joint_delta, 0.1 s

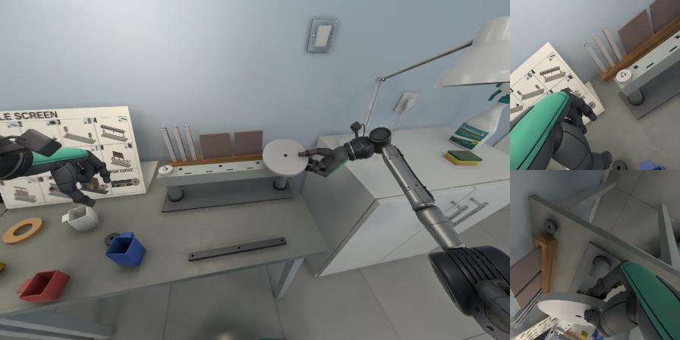R joints 45 40 -11 77 93 -87 107, 605 -236 148, 22 97 3, 8 2 -100, 6, tips 14 32 124, 24 51 126, 7 55 126, -10 43 56, -22 42 51. L joints 52 87 -32 128 71 -66 43, 482 297 194, 0 -7 -100, -100 2 0, 33, tips 15 -14 125, 15 -81 125, 6 -43 75, -9 -40 66, -21 -39 59. Torso joints 181. Base. Head -8 30. Camera 179 -13 492, 74 -12 -67, -14 -99 3

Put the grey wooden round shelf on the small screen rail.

R495498500497499504494494t507536483i493478489m498485492r500500500l501499501 L500501500500500501500499t501500500i500500500m499500500l500500500
